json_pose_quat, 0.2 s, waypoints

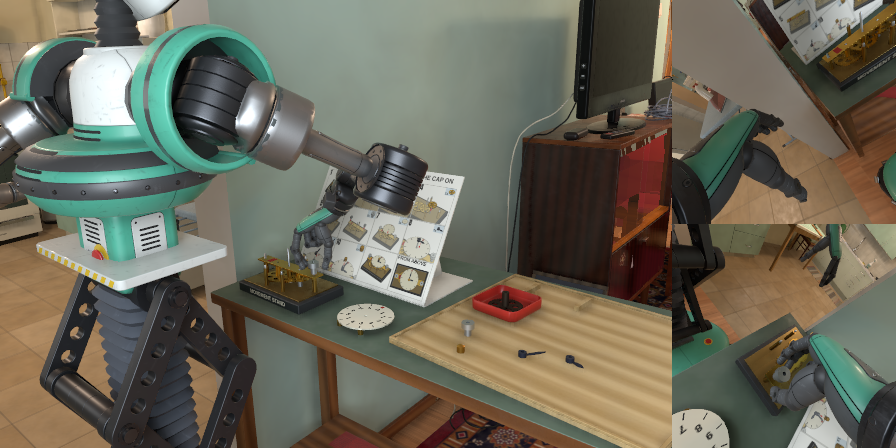R 404 21 919, 1 -2 -100, -36 93 -3, 36, tips 15 22 124, 24 72 126, 6 72 125, -10 40 65, -21 38 59. L 229 381 942, 0 1 -100, -100 0 0, 96, tips 15 12 123, 21 -106 124, 4 -106 125, -13 -107 122, -28 -104 102. Base. Camera -470 -890 1390, 69 66 -29, 68 -73 -5
{"right": {"position": [0.404, 0.021, 0.919], "rotation": [0.005, -0.183, 0.983, -0.012], "gripper": 0.036, "thumb": [0.015, 0.022, 0.124], "index": [0.024, 0.072, 0.126], "middle": [0.006, 0.072, 0.125], "ring": [-0.010, 0.040, 0.065], "little": [-0.021, 0.038, 0.059]}, "left": {"position": [0.229, 0.381, 0.942], "rotation": [0.002, -0.708, 0.706, 0.002], "gripper": 0.096, "thumb": [0.015, 0.012, 0.123], "index": [0.021, -0.106, 0.124], "middle": [0.004, -0.106, 0.125], "ring": [-0.013, -0.107, 0.122], "little": [-0.028, -0.104, 0.102]}, "base": [0.000, 0.000, 0.000]}

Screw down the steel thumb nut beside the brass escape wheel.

{"right": {"position": [0.405, 0.022, 0.921], "rotation": [0.004, -0.408, 0.913, -0.009], "gripper": 0.030, "thumb": [0.015, 0.026, 0.124], "index": [0.024, 0.066, 0.126], "middle": [0.006, 0.068, 0.125], "little": [-0.022, 0.039, 0.060]}, "left": {"position": [0.229, 0.381, 0.941]}}
